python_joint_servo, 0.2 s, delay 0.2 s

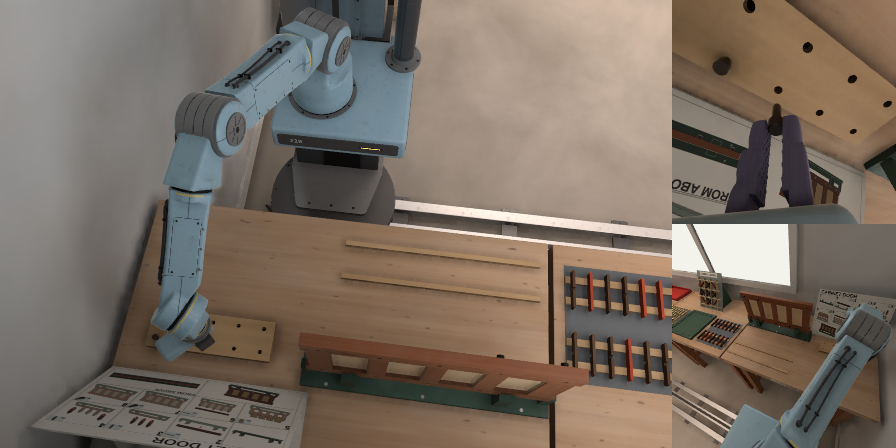R joints 21 59 15 69 -33 63 -66, 688 -152 83, 0 0 -100, -71 71 0, 11. Torso joints 591. Base. Camera 940 180 1287, -40 -8 -91, -14 99 -2
arm.servo_j([0.366, 1.037, 0.258, 1.202, -0.576, 1.101, -1.150])
arm.gripper.move(0.011)
torso.move(0.591)
base.move(0.000, 0.000, 0.000)

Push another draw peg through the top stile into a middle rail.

arm.servo_j([0.370, 0.981, 0.277, 1.318, -0.555, 0.974, -1.098])
arm.gripper.move(0.000)
